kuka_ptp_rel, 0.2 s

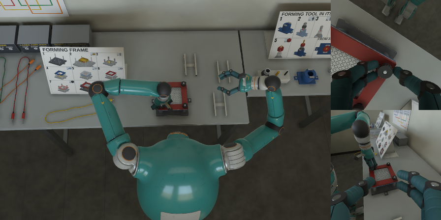R joints 48 60 25 118 -63 91 -109, 399 -217 321, 23 86 -45, 97 -24 4, 40, tips 0 -29 146, 12 28 146, -12 28 146. L joints 106 51 -72 123 -84 90 -147, 367 66 105, 2 3 -100, -48 88 1, 26, tips 0 21 146, 12 -21 146, -12 -23 146. Torso joints 442. Base. Camera -236 134 1784, 32 -5 -94, -4 -100 4

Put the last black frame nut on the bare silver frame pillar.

R: GRIP(40.3)
L: PTP_REL {A1 0.50, A2 0.59, A3 -0.68, A4 -0.49, A5 1.27, A6 -1.29, A7 24.18}
L: GRIP(31.6)
L: SET_thumb({thumb_x 0.0, thumb_y 1.5, thumb_z 0.0})
L: SET_index({index_x 0.0, index_y -0.9, index_z 0.0})
L: SET_middle({middle_x 0.0, middle_y 1.2, middle_z 0.0})
